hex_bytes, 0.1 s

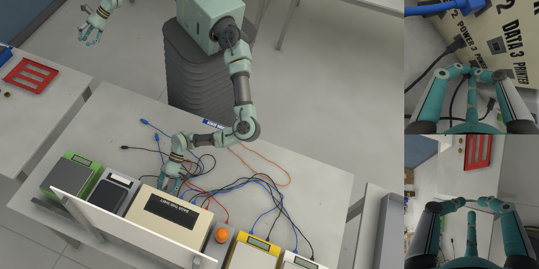R -515 1146 1218, -62 67 -41, 56 74 37, 27, tips 0 -21 146, 19 11 147, -18 11 147. L -103 1319 506, -31 58 -75, -22 -82 -53, 3, tips 0 4 143, 11 -5 145, -11 -5 145. Base. Camera 1369, 4 85 52, 100 -5 0

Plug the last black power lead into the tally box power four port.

8038027FB800800800CF88008008008008008008008008007FE812811800800800ECE800800800800800800800800800800800800
